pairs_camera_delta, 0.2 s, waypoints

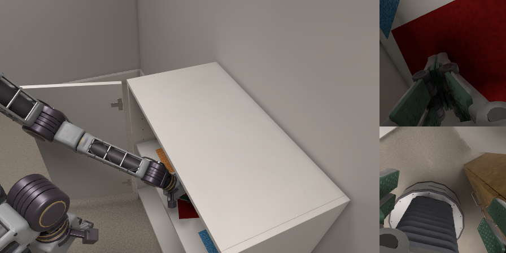R -269 295 665, -7 73 68, -34 62 -71, 112. L 25 279 1187, 65 49 58, -75 53 39, 0. Camera 1480, 7 -73 -68

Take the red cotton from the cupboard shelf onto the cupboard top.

R: position x=+0 y=+0 z=+0 rotation rx=+0.0 ry=+0.0 rz=-0.1 grip=+1 | L: position x=-1 y=+3 z=+3
